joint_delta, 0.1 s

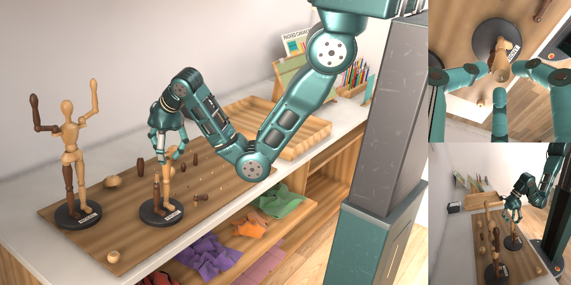R joints -31 18 126 -19 -106 -163, 428 167 202, 0 0 -100, -100 -4 0, 33, tips 0 -25 152, 22 13 152, -22 13 152. Torso joints 704. Base. Camera -341 872 785, 57 -68 -46, -74 -67 6

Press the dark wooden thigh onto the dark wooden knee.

R510528496501477489501t500499500i501501500m499500500 B500500500
